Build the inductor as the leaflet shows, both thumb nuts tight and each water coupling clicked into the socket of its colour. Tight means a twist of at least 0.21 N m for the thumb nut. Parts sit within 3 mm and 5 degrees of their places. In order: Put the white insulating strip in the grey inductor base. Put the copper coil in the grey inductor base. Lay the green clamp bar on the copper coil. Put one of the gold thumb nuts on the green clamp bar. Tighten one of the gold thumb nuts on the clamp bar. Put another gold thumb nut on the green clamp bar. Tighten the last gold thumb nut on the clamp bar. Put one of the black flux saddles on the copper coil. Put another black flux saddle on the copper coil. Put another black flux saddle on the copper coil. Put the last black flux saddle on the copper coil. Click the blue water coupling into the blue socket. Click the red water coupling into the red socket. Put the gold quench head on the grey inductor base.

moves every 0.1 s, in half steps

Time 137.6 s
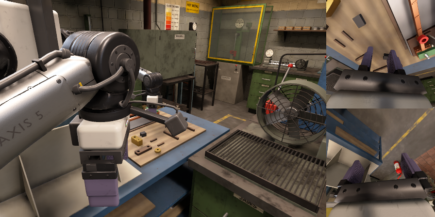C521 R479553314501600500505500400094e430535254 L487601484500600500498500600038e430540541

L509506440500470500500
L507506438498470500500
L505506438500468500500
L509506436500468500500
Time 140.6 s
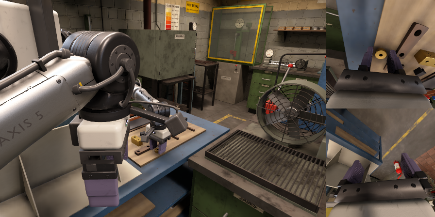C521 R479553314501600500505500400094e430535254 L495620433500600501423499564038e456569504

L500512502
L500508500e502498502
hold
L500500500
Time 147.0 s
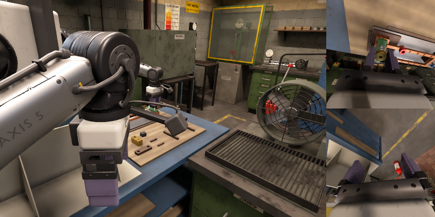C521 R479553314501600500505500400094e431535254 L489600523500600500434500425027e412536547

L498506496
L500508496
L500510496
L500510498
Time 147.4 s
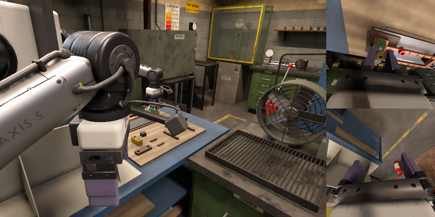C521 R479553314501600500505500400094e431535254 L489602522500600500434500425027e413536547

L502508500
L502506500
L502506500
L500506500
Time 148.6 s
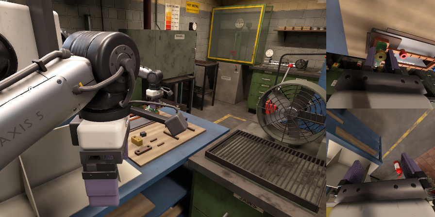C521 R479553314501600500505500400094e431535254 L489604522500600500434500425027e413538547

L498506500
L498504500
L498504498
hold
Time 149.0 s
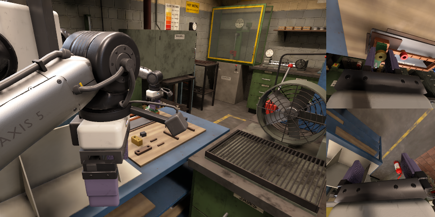C521 R479553314501600500505500400094e431535254 L489605522500600500434500425027e413538547

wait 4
L498502498
L498504498
L498506498
L498506500
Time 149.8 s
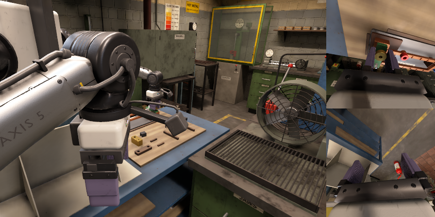C521 R479553314501600500505500400094e431535254 L489606523500600500434500425027e413538547

L498506498
L498508498
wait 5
L498508500500522502500
L498508498500548502500
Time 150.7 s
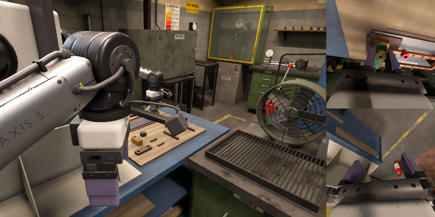C521 R479553314501600500505500400094e431535254 L489606523500600500426500433027e413538546

L498508498500576500500e504494500
L498508498500596500500
L498508498500606500500
L498508498500608500500
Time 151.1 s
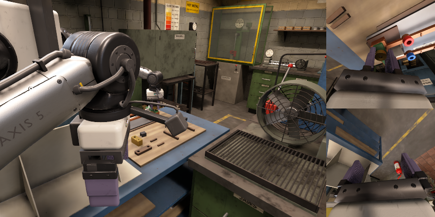C521 R479553314501600500505500400094e430535254 L489606522500600500400500497027e414537547

L498508498500608500500
L498508498500608500500
L498508498500608500500
L498508498500608500500
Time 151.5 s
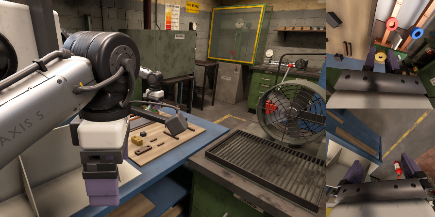C521 R479553314501600500505500400094e430535254 L488606522501600500429500570027e414536547

L498508498500608500500
L498508498500608500500
L498508498500610500500e504494502
L498508498500610500500
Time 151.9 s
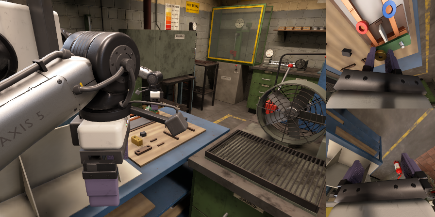C521 R479553314501600500505500400094e431535254 L488606523501600500502500600027e414535547

L498508498500608500500
L498506498500608500500
L498506496500608500500
L498506496502608500500
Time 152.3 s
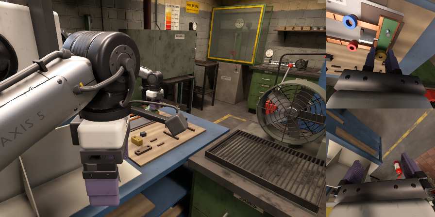C521 R479553314501600500505500400094e431535254 L488606523501600500573500568027e414535547

L498506496502608500500
L498506496500608500500
L498506496500608502500
L498506496500608502500
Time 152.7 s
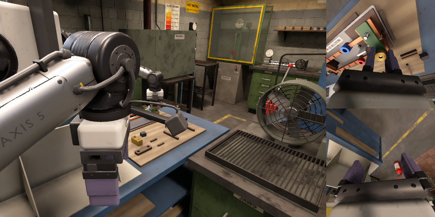C521 R479553314501600500505500400094e431535254 L489606523500600500600500495027e415535547

L498506496498610500500e504492500
L498506496498608500500
L498506496500608500500
L498506496500608500500
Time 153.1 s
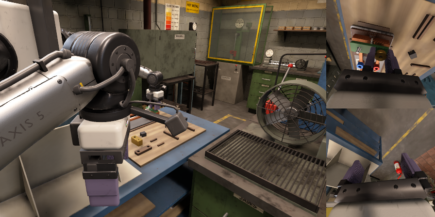C521 R479553314501600500505500400094e430535254 L489606523500600500565500424027e415533547

L498506496500608502500
L498506496500606502500
L498504496500586500500
L498504496500562500500
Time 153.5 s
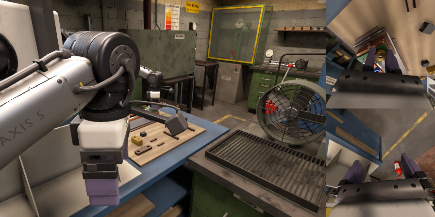C521 R479553314501600500505500400094e430535254 L489606523500600500502500400027e415533547

L498504498500534500500
hold
hold
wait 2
L498506498500502502514
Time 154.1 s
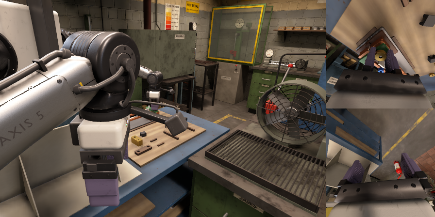C521 R479553314501600500505500400094e430535254 L489606523500600500492500400027e415533547

L498506498500502502506
L498506498500500500500
hold
L502498500500488500500
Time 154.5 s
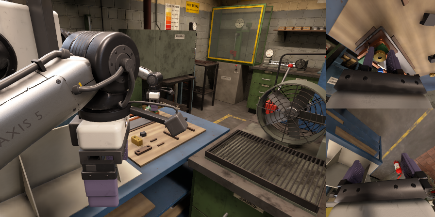C521 R479553314501600500505500400094e430535254 L489607522500600500492500400033e416533547

L502498500500466500500
L500500500500440500500
L498500500500414500500
L498498502500398500500
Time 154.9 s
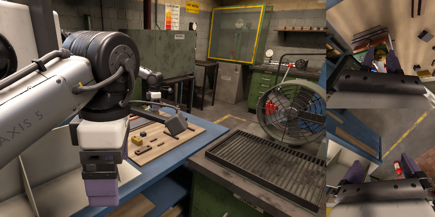C521 R479553314501600500505500400094e430535254 L489607523499600500534500406033e415534547

L500500500500392500500
L500502500500392500500e502498500
L500500500500392500500
L500498502500392500500
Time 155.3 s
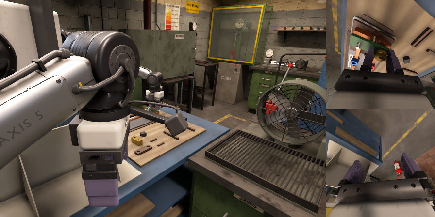C521 R479553314501600500505500400094e430535254 L489607523500600499592500461033e415534547

L500500500500394500500
L500500498500394500500
L500500498500392500500
L500502500500392500500
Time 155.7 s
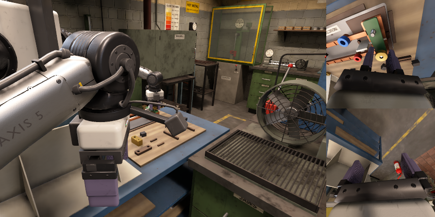C521 R479553314501600500505500400094e430535254 L488607523500600499592500539033e415535547

L502500502500392500500
L500500500500394500500
L500502500500394500500
L500502500500392500500e502498500
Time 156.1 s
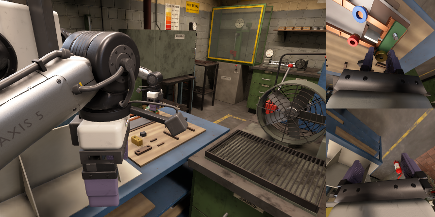C521 R479553314501600500505500400094e430535254 L488607523501600500535500594033e414536547

L500500500500392500500
L500498500500394500500
L498500500500394500500
L500502500500392500500
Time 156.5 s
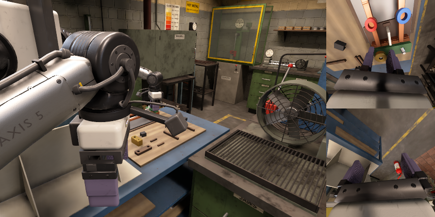C521 R479553314501600500505500400094e430535254 L488607522500600501456500590033e414536547

L500502500500392500500
L500500500500392500500
L500500500500394500500
L500500500500394500500
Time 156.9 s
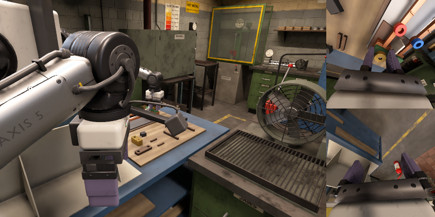C521 R479553314501600500505500400094e430535254 L488607522500600501405500530033e414537547

L500500498500392500500
L500500498500392500500e500498500
L500500500500392498500
L500498502500404498500
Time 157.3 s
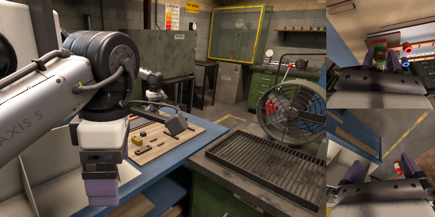C521 R479553314501600500505500400094e430534254 L489607522500600501413500451033e414538546

L498500500500426500500
L500498500500454500500
L500500500500480500500
L500500500
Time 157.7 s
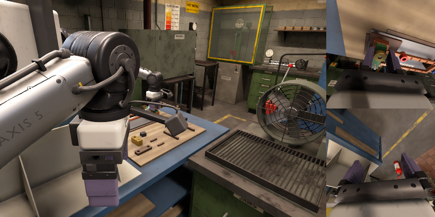C521 R479553314501600500505500400094e430534254 L489607522500600500437500422033e413538546

hold
L500500500500500500467
hold
hold
hold
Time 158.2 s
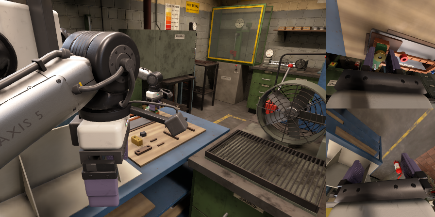C521 R479553314501600500505500400094e430534254 L489607523500600501437500422028e413538546

hold
hold
hold
hold
L498500496500524500500
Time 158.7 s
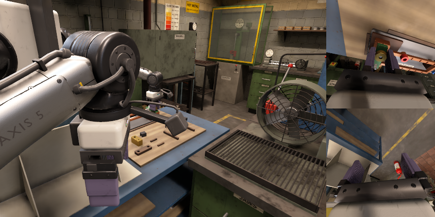C521 R479553314501600500505500400094e430534254 L489607523500600501436501423027e413538546

L498500496500550500500
L498500496500576502500
L498500496500598502500
L498500496500606500500
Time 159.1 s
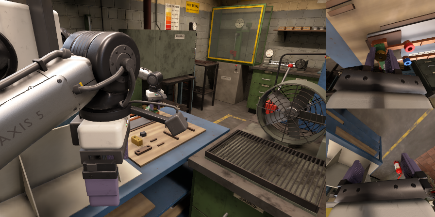C521 R479553314501600500505500400094e430534254 L489607522500600501403500474027e414538546

L498500496498608500500
L498500496498610502500
L498500496500610502500
L498502498500608500500
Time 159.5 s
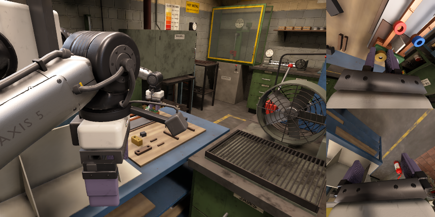C521 R479553314501600500505500400094e430534254 L489607522501600501415500552027e414537547

L498502498500610502500e504490502
L498502498500610502500
L498500498500608500500
L496500498500608500500
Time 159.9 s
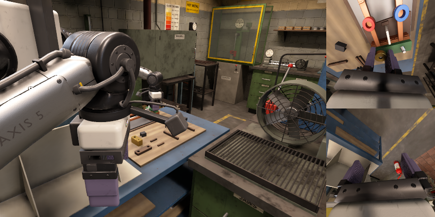C521 R479553314501600500505500400094e430535254 L488607523501600500480500598027e414536547

L496500498500608502500
L498500498500606502500
L498500498500608502500
L498500498500608500500
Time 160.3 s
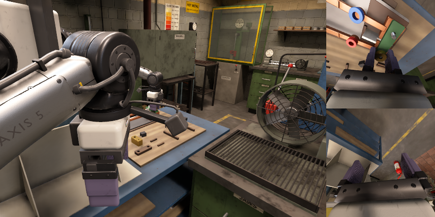C521 R479553314501600500505500400094e430535254 L488607523500600500557500582027e415535547

L498500498500608500500
L498500498500608500500
L498500498500606500500
L498500498500606500500
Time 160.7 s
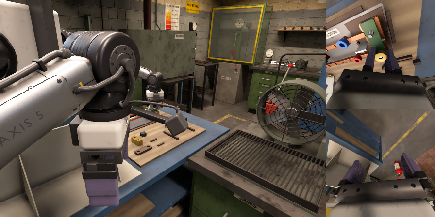C521 R479553314501600500505500400094e430535254 L489607523500600499599500515027e415535547

L498500498500608500500
L498498498500608500500
L498498498500608500500e504490502
L498498498500608500500
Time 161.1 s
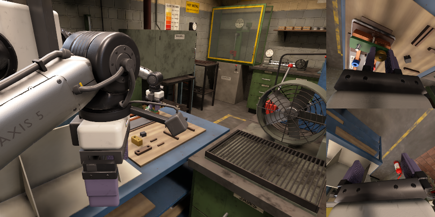C521 R479553314501600500505500400094e430535254 L489607523500600500579500439027e415534547

L498498498500608500500
L498498498500608500500
L498500496500604500500
L498500498500586500500
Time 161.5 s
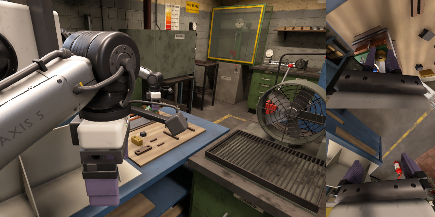C521 R479553314501600500505500400094e430535254 L489607523500600500513500401027e416533547

L498500498500562500500
L498500498500532500500
L498500498500510500500
hold
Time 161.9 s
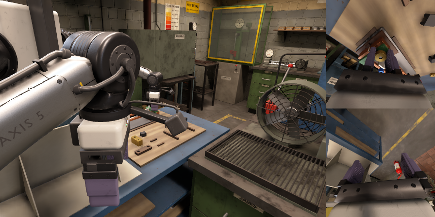C521 R479553314501600500505500400094e430535254 L489607523500600500491500400027e416533547

hold
L498500498500500500515
L498500498500500500506
hold
L498500498500498500500
hold
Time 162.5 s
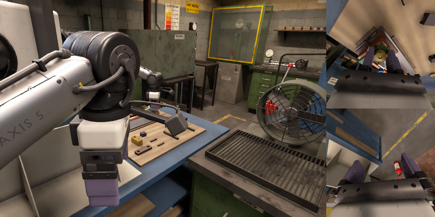C521 R479553314501600500505500400094e430535254 L489607523500600500491500400033e415533547

hold
L502498500500488500500
L502498500500466500500
L500500498500438500500
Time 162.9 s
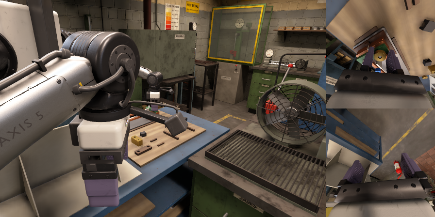C521 R479553314501600500505500400094e430535254 L489607523500600500510500400033e415533547

L500500500500412500500
L500500500500398500500
L500500500500394500500
L498500500500392500500
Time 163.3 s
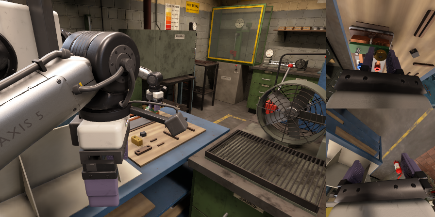C521 R479553314501600500505500400094e430535254 L489607523500600500576500435033e415534547

L498498500500392500500e500496502
L498498502500392500500
L500498502500394500500
L500500500500394500500
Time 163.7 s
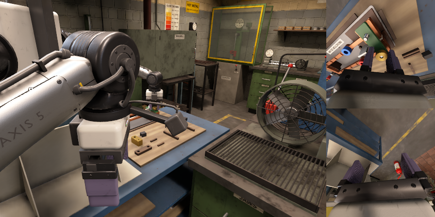C521 R479553314501600500505500400094e431535254 L488607523500600500600500510033e415534547

L500502500500394500500
L502500500500392500500
L500500500500392500500
L500502498500392500500
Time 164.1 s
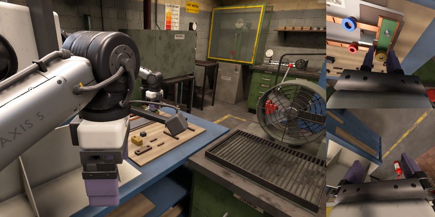C521 R479553314501600500505500400094e431535254 L488607523501600500561499579033e414535547

L500502500500392500500
L500500502500392500500
L500500502500394500500e500496500
L500500500500394500500
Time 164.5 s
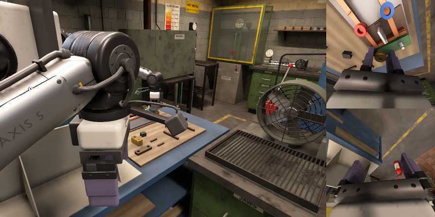C521 R479553314501600500505500400094e431535254 L488607523500600501485499599033e414536547

L502498500500392500500
L502500498500392500500
L500500500500394500500
L500500500500392498500
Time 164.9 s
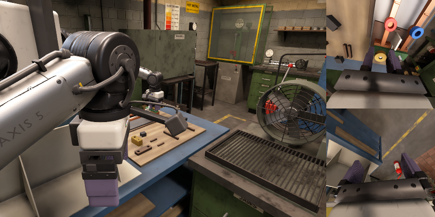C521 R479553314501600500505500400094e430535254 L488607522500600501418500557033e414536547

L500500500500392498500
L500500500500392500500
L500500500500392500500
L500500500500394500500
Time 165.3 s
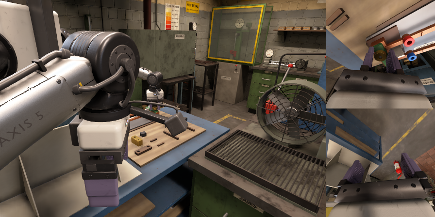C521 R479553314501600500505500400094e431535254 L489607522500600501402500480033e414538547

L498502500500394500500e500498500
L498502500500404500500
L500500500500426498500
L500502500500454500500
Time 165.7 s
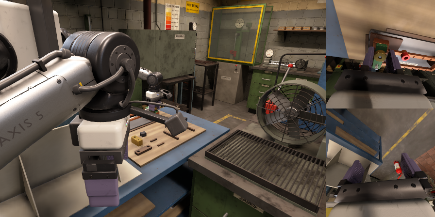C521 R479553314501600500505500400094e430535254 L489607522500600501433500425033e414538546

L500500500500480500500
hold
hold
L500500500500500500467
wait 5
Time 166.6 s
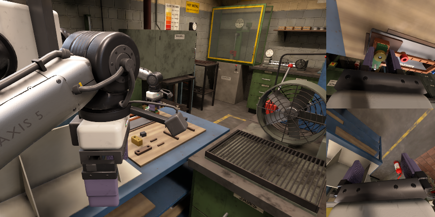C521 R479553314501600500505500400094e430535254 L489607522500600500437500422033e414538546

hold
hold
hold
hold
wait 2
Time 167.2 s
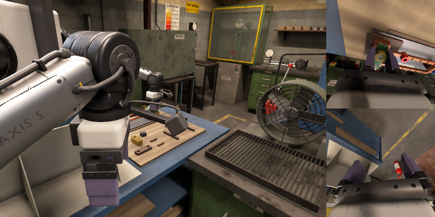C521 R479553314501600500505500400094e430535254 L489607523500600501437500422027e414538546

L498500498500524500500
L498500498500550500500
L498500498500576500500
L498498498500596500500
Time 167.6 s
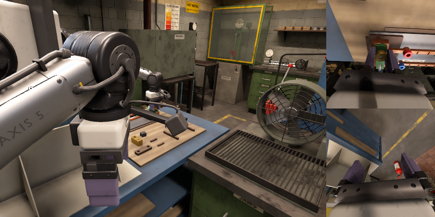C521 R479553314501600500505500400094e430535254 L489607523500600501415500447027e414538546

L500498498500606502500
L500498498500608502500
L500498496500610500500
L500498496498608500500
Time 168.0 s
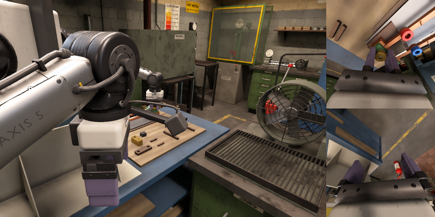C521 R479553314501600500505500400094e430535254 L489607523500600501403500525027e414537547

L498498496498608502500
L498496496500610502500
L498496496500610500500e504488502
L498496496500608500500
